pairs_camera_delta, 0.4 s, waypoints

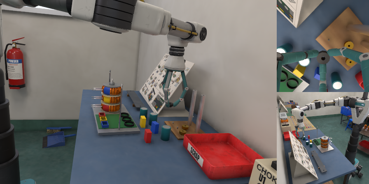R 133 49 880, -8 96 27, 46 28 -84, 21, tips 0 -16 198, 15 8 199, -15 9 199. Base. Camera 373, 9 -96 -27

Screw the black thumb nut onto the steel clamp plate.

position x=-62 y=-87 z=-12 rotation rx=+3.3 ry=-39.5 rz=-10.9 grip=-15 thumb thumb_x=+0 thumb_y=+11 thumb_z=-3 index index_x=-16 index_y=-7 index_z=-6 middle middle_x=+17 middle_y=-10 middle_z=-7
